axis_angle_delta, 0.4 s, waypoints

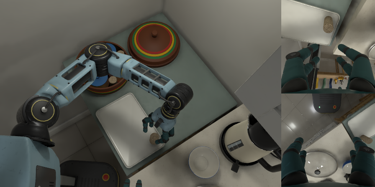R 348 16 1098, 0 0 -100, 0 100 0, 112, tips 19 -66 131, 19 66 131, -19 66 131, -19 -66 131. L 412 261 1029, -28 -32 -91, 75 -66 0, 45, tips 18 30 131, 19 -30 131, -19 -30 131, -19 30 131. Base. Camera 372 61 1898, -2 38 -93, 100 6 0

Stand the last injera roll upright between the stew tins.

right position: 0.0 0.0 0.0
left position: -0.5 -0.6 -9.3; rotation: -0.01 -0.98 0.18 0.1; gripper: 4.4; index: 0.0 0.0 0.0; middle: 0.0 0.0 0.0; ring: 0.0 0.0 0.0
base: 0.0 0.0 0.0
